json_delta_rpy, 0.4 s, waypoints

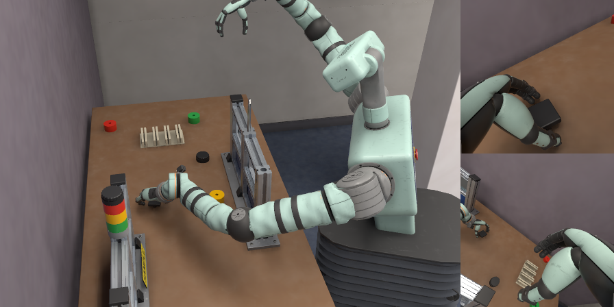R 555 -247 502, -5 11 -99, 95 33 -1, 59, tips 6 4 104, 17 75 106, 3 75 106. L 742 62 23, 12 -49 -87, -98 -22 -1, 61, tips 12 -3 105, 17 -76 105, 3 -76 105. Base. Camera 176 1263 1142, 20 -79 -58, -97 -25 0

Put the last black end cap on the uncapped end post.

{"right": {"position": {"x": 0.1, "y": -0.1, "z": 0.0}, "thumb": {"thumb_x": 0.0, "thumb_y": -0.7, "thumb_z": -0.2}, "index": {"index_x": -0.1, "index_y": 0.5, "index_z": -0.1}, "middle": {"middle_x": 0.2, "middle_y": 0.2, "middle_z": -0.1}}, "left": {"position": {"x": 0.0, "y": -0.1, "z": -0.1}, "rotation": {"roll": 0.0, "pitch": 0.1, "yaw": -0.5}, "grip": 0.44, "thumb": {"thumb_x": 0.1, "thumb_y": -13.1, "thumb_z": 0.0}, "index": {"index_x": 0.0, "index_y": 14.9, "index_z": 0.0}, "middle": {"middle_x": 0.0, "middle_y": 14.8, "middle_z": 0.0}}}
